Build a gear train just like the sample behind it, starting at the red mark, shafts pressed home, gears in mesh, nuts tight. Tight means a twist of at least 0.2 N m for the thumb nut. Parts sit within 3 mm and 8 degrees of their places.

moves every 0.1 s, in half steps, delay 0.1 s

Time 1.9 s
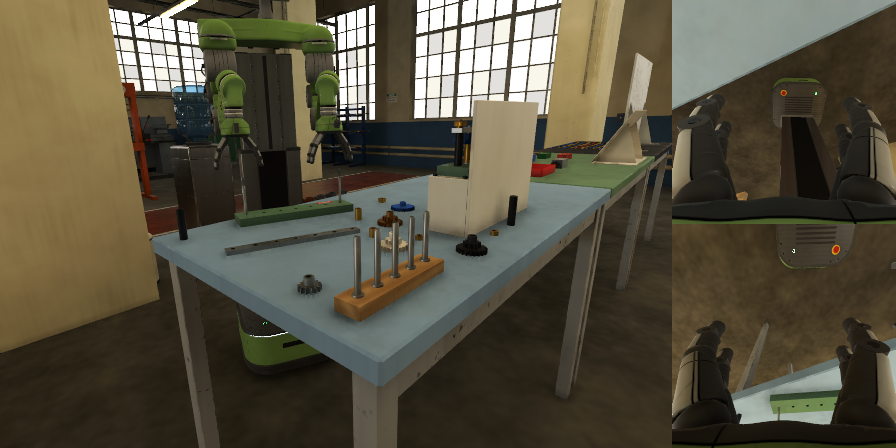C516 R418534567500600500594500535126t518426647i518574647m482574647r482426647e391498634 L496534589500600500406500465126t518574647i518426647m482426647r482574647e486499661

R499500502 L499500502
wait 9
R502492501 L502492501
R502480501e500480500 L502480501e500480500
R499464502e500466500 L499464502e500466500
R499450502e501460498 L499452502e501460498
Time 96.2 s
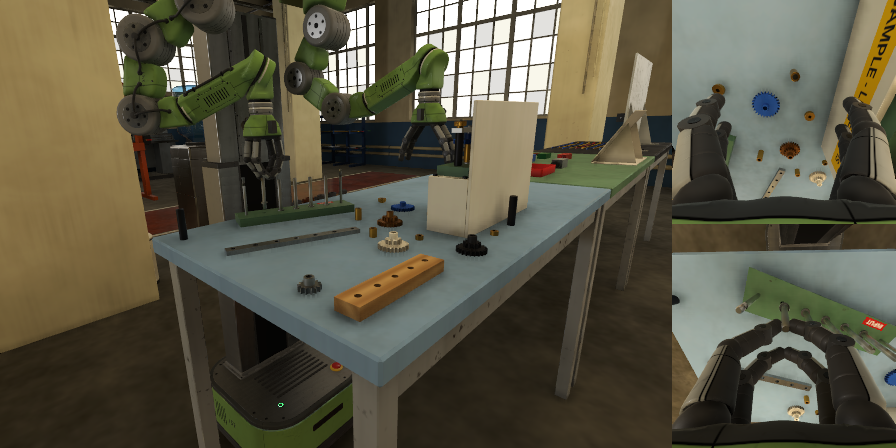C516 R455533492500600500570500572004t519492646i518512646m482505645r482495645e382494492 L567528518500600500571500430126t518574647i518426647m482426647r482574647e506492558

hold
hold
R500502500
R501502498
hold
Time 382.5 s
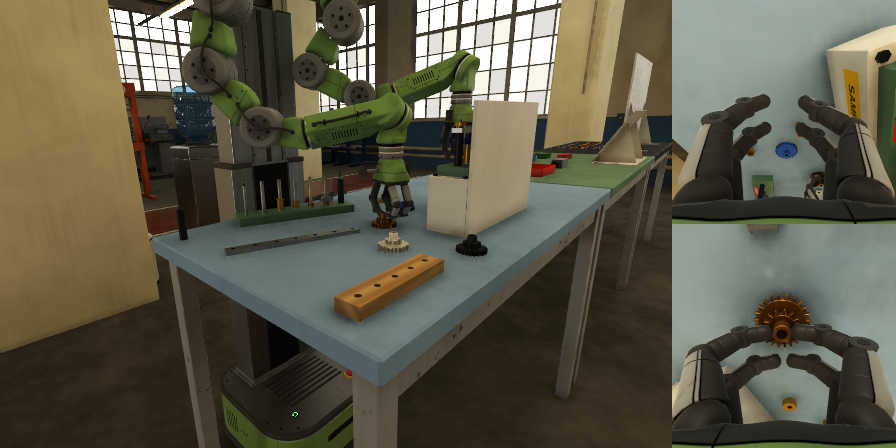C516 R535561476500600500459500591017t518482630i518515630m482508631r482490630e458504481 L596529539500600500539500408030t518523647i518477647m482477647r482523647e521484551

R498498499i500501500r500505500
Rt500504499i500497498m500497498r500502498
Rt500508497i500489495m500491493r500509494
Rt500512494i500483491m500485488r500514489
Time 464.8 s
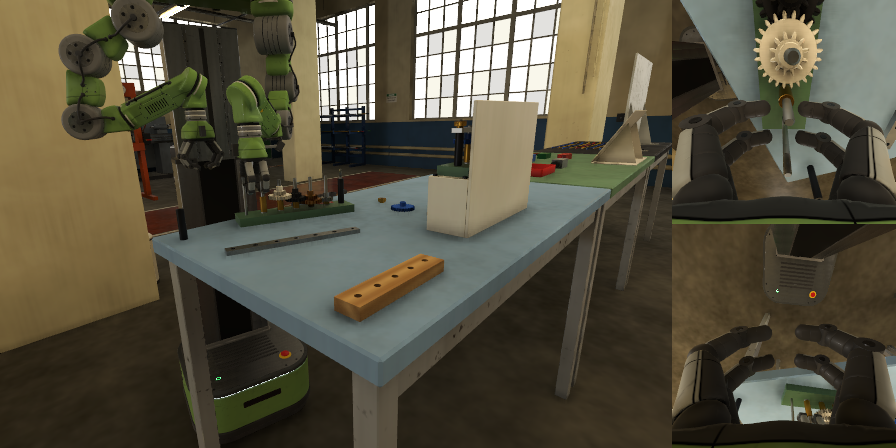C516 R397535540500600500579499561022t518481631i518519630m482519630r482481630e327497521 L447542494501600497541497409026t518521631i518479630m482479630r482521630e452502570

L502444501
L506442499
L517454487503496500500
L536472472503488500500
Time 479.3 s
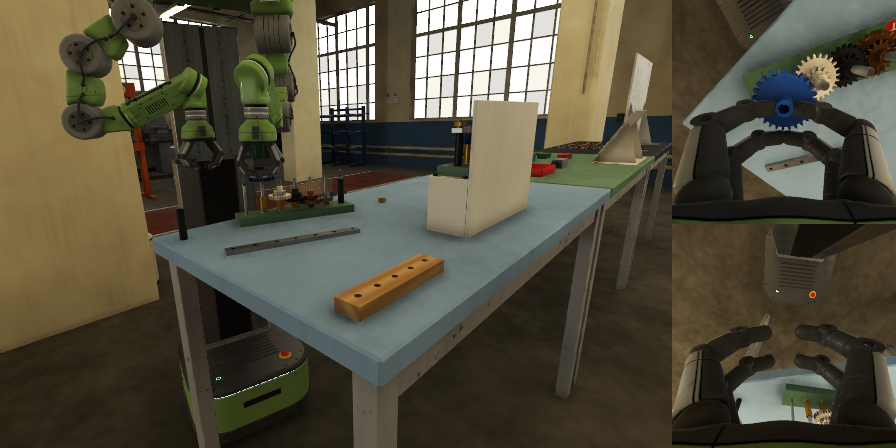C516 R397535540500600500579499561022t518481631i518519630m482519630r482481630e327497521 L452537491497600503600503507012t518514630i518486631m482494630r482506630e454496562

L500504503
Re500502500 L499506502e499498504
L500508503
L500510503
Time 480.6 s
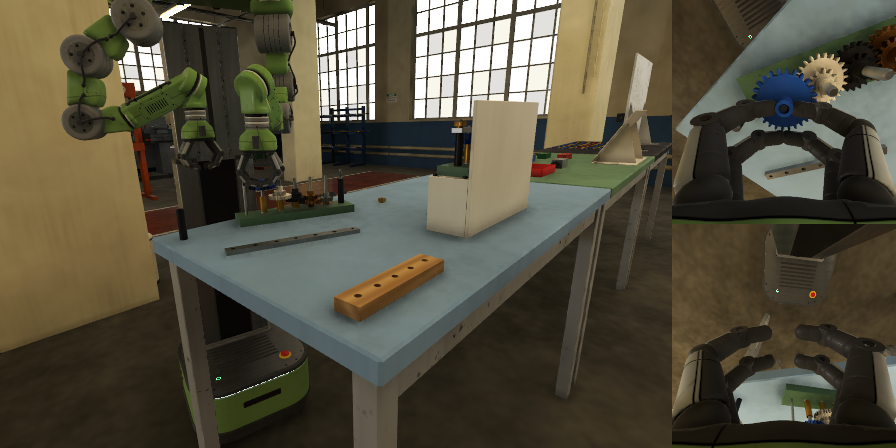C516 R397535540500600500579499561022t518481631i518519630m482519630r482481630e327497521 L452543491497600503600503506012t518514630i518486631m482494630r482506630e454498564

L500512503
L500510503498502499500
L500508503
L500506503
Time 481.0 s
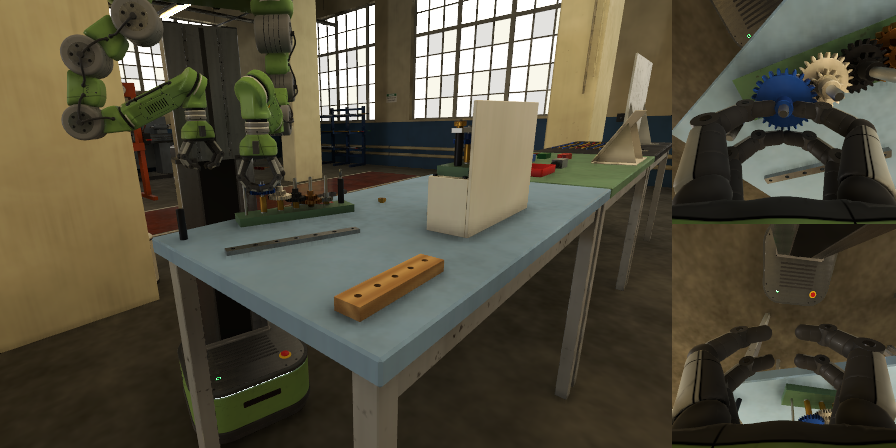C516 R397535540500600500579499561022t518481631i518519630m482519630r482481630e327497521 L452545491497600503600503505012t518514630i518486630m482494630r482506630e454500564

L500506503
L500506503
L500504503
hold
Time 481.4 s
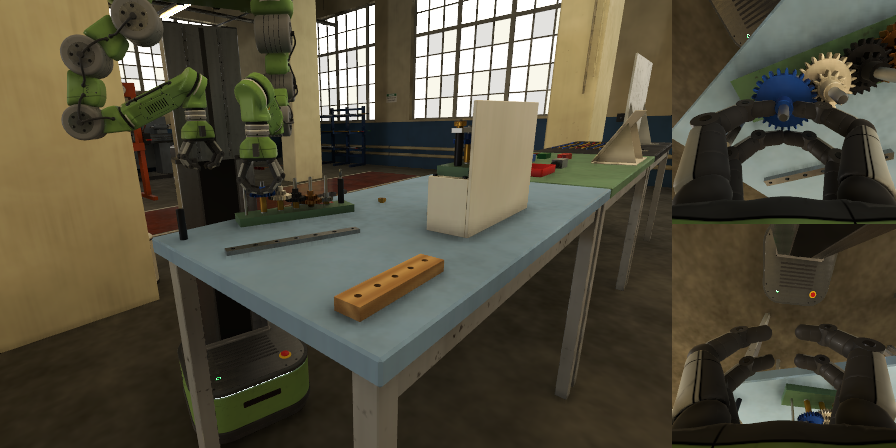C516 R397535540500600500579499561022t518481631i518519630m482519630r482481630e327497521 L452547491497600503600502505012t518514630i518486630m482494630r482506630e454500564

hold
L500500503t500494497i500510494m500508495r500492495
Lt500498499i500504498m500503498r500497498
Lt500501500i500499500m500499500r500501500
Lt500501500i500499500
Lt500502500i500498500m500498500r500502500
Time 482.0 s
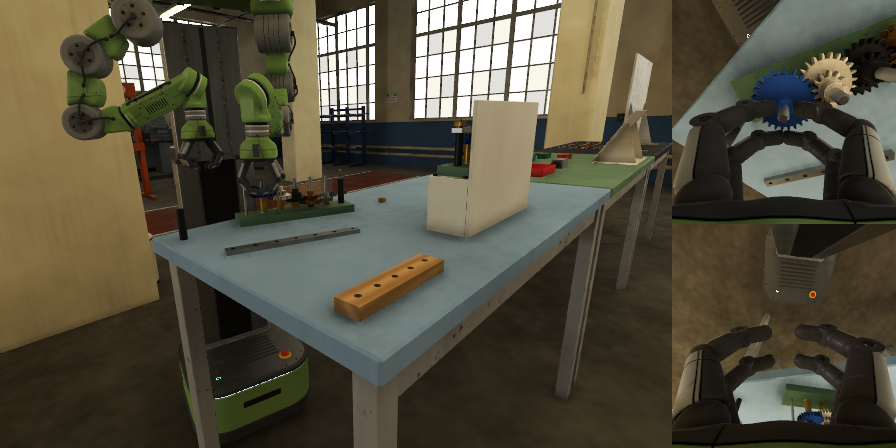C516 R397535540500600500579499561022t518481631i518519630m482519630r482481630e327497521 L452547491497600503600502505015t518515631i518484631m482493630r482507630e454500564

Lt500502500i500498500m500498500r500502500
Lt500506500i500495500m500493500r500507500
Li500494499m500489500r500511500
Lt500502500i500497500
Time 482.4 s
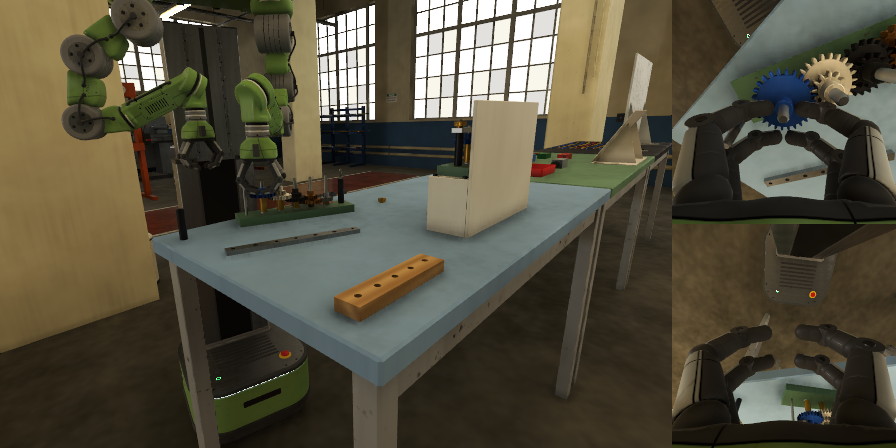C516 R397535540500600500579499561022t518481631i518519630m482519630r482481630e327497521 L452547491497600503600503505024t518520631i518480631m482488630r482513630e454500564

Li500501500
L502498501
L502490501t500499500
L502478501
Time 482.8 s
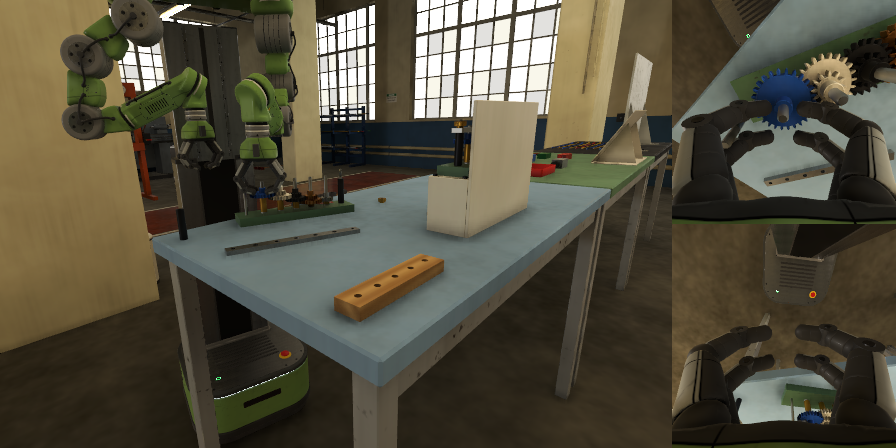C516 R397535540500600500579499561022t518481631i518519630m482519630r482481630e327497521 L452545491497600502600503505023t518519631i518481631m482481630r482519630e454500564

L500468503
L500460503
L500458503
Re500502500 L502458501e501466496
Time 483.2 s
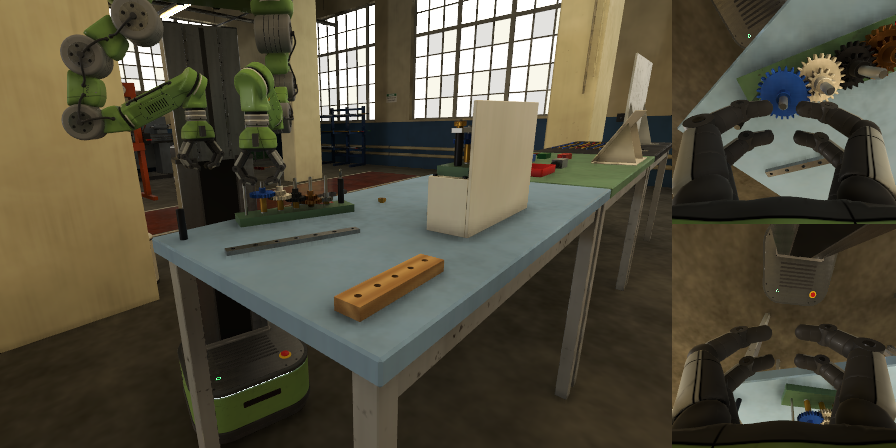C516 R397535540500600500579499561022t518481631i518519630m482519630r482481630e327497521 L452537491497600502600503505022t518519631i518481631m482481630r482519630e454496564

L499462502502500501500
L499470502
L500484503
L502494501
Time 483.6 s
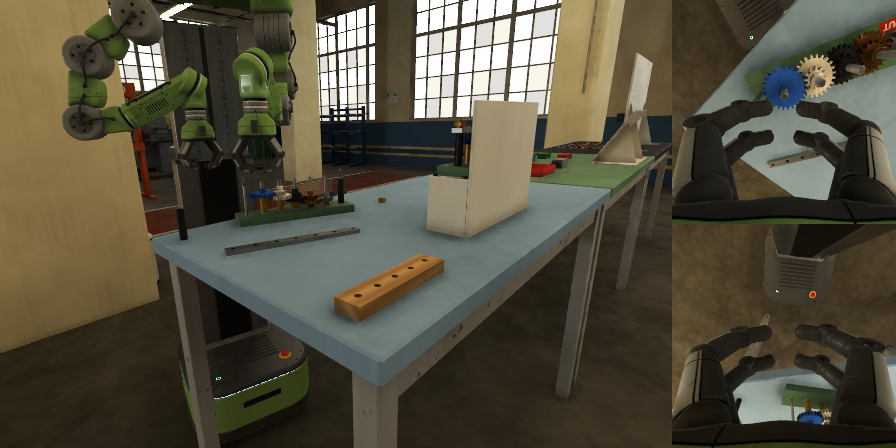C516 R397535540500600500579499561022t518481631i518519630m482519630r482481630e327497521 L452532491497600503600503505022t518519631i518481631m482481630r482519630e454491563

hold
hold
R503500492i500501500m500501500r500499500 L509498504498502499500
R504500481500498500500t500499499 L518496509498506499500
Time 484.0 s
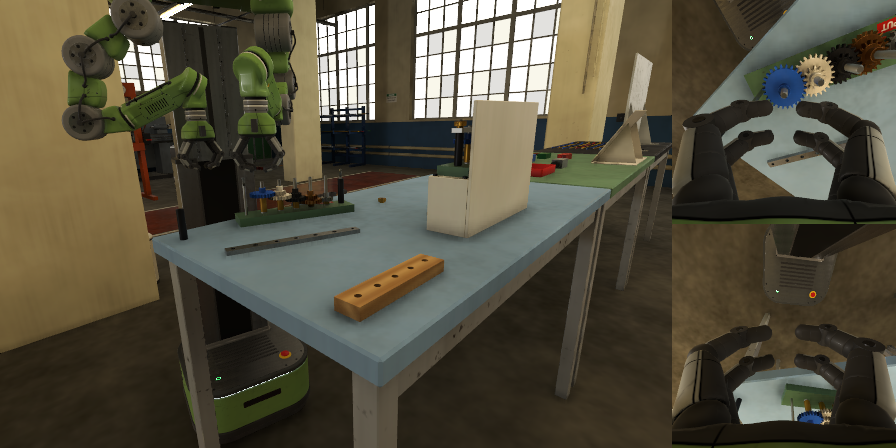C516 R397535539500600501579499561022t518481631i518519630m482519630r482481630e326497522 L453532491497600502600503504022t518519631i518481631m482481630r482519630e454491563

R506498468 L531494512498512499500
R509498457500498500500i500501500m500501500r500499500 L540492517498514499500
R514500443498496499500t500499500m500501500 L552492521497516498500
R515500432497496500500t500499500i500501500m500502500r500498500 L561492522497518498500
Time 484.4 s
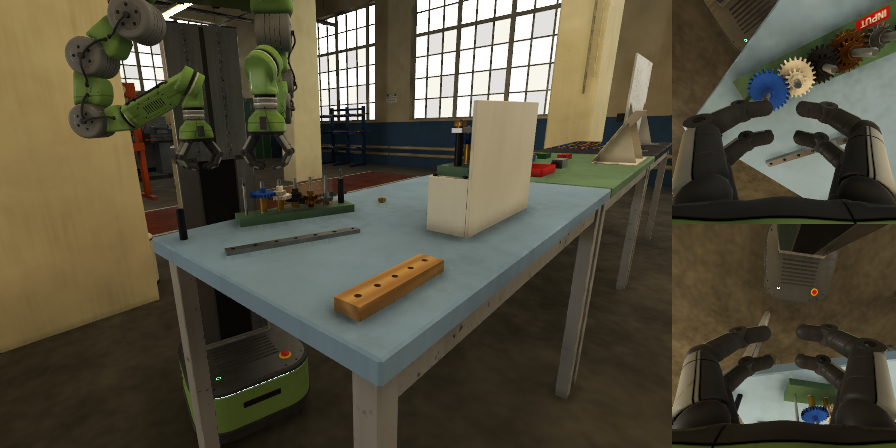C516 R399535530501600501578499563024t518480630i518520631m482520630r482480630e326496537 L461530494498600501600502495022t518519631i518481631m482481630r482519630e455490567

R516498420497496500500i500501500 L569494524498520499500
R518498414497494500500t500498500i500502500 L578496525500522497500t500501500i500499500m500498501r500501501
R519498413498494499500 L581498525500526497500
R518498411498494499500m500501500r500499500 L583498526500528497500t500503500i500497500m500497500r500503500
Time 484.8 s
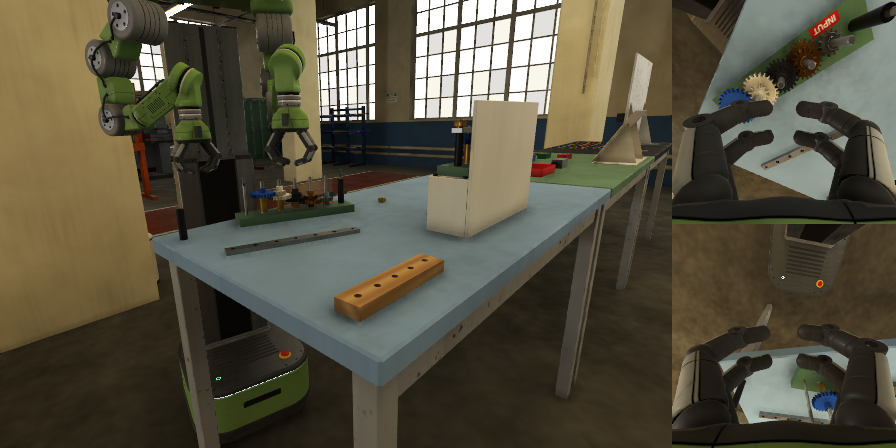C516 R403535510501600502575499566028t518478630i518522631m482522630r482478630e340496550 L479529500499600500597501475024t518520631i518480631m482480631r482520631e457488570

R518498411497494500500 L583496526501526498500m500498500
R519498413497494500500t500499500i500501500m500501500r500499500 L583498526501526498500m500498500
R518498414497496500500m500501500r500499500 L580498526500526500500t500502500i500498500m500498500r500503500
R518498414497496500500t500499500i500501500m500502500r500498500 L578498530500524500500i500498500m500498500
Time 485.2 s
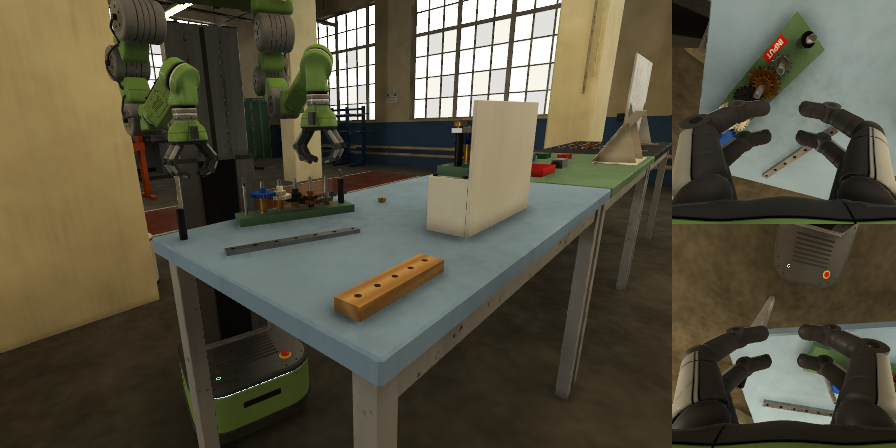C516 R407535491500600501572499569030t518477630i518523631m482523631r482477630e356496546 L497529505498600500590502457029t518523631i518478631m482478631r482523630e460486570

R518496414497494500500i500501500m500501500r500499500 L578498535500524497500t500503500i500497500m500497500r500503500e517502497
R518496414497494500500 L576500541500526497500t500502500
R518498414497494500500 L570500546501524498500t500503500i500496500m500496500r500503500
R519498417 L567498551501524498500i500498500m500498500r500502500e514502505
